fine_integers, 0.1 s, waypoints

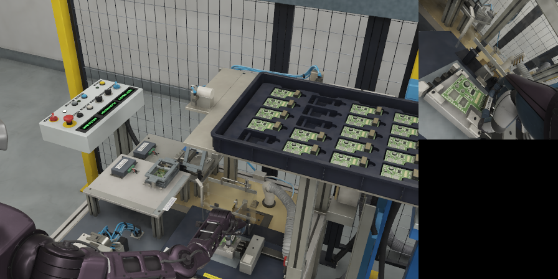R 647 -318 63, 1 -10 -99, 100 2 1, 16, tips 12 19 91, 14 58 92, 5 38 53, -9 36 47, -19 36 42. Camera -359 -694 1212, 75 34 -57, 41 -91 0
64659,-31801,6274,21448,21870,-1008,1607,1198,1939,9069,1398,5817,9217,533,3795,5311,-894,3622,4656,-1859,3556,4235

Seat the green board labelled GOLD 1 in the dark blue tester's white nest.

64765,-31849,5898,21442,21859,-1007,193,1287,3101,8588,1610,4485,8664,535,3798,5306,-912,3643,4627,-1804,3460,4320
